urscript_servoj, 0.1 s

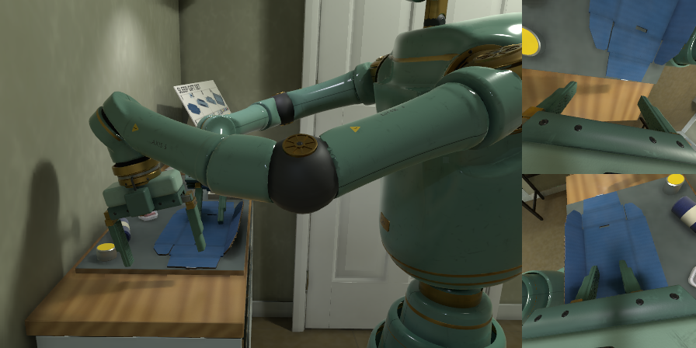R joints 80 32 -83 92 -101 60 -55, 521 -8 28, 1 66 -75, 100 -1 1, 36. L joints 80 24 -61 66 129 -144 3, 570 201 53, -24 0 -97, -97 2 24, 110. Torso joints 254. Base. Camera 424 818 349, -1 -96 -26, -100 1 1
servoj([1.3955, 0.5512, -1.4525, 1.6121, -1.7545, 1.0448, -0.9524]) # right
rq_move(171) # right
servoj([1.4032, 0.4111, -1.0635, 1.1466, 2.2586, -2.5147, 0.0507]) # left
rq_move(0) # left
set_torso([0.254])
set_base([0.000, 0.000, 0.0000])

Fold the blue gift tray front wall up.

servoj([1.3836, 0.5365, -1.4722, 1.5949, -1.7722, 1.0393, -0.9537]) # right
rq_move(170) # right
servoj([1.4052, 0.4069, -1.0616, 1.1390, 2.2542, -2.5153, 0.0470]) # left
set_torso([0.253])
set_base([0.000, 0.000, 0.0002])
